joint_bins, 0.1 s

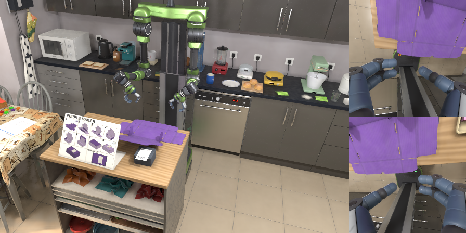R joints 13 -8 117 54 -109 97, 407 -185 179, 3 18 -98, -3 -98 -18, 40, tips 0 -29 130, 12 28 131, -12 28 131. L joints 12 -8 117 53 -109 98, 407 174 181, 3 -17 -98, 2 -98 17, 40, tips 0 29 129, 12 -28 130, -12 -28 130. Torso joints 827. Base. Camera 2192 638 1249, -82 -22 -52, -28 96 4

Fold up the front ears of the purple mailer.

129 128 128 128 128 128 80 128 128 128 128 128 128 128 128 128 127 128 128 128 128 129 80 128 128 128 128 128 128 128 128 128 128 128 128 128
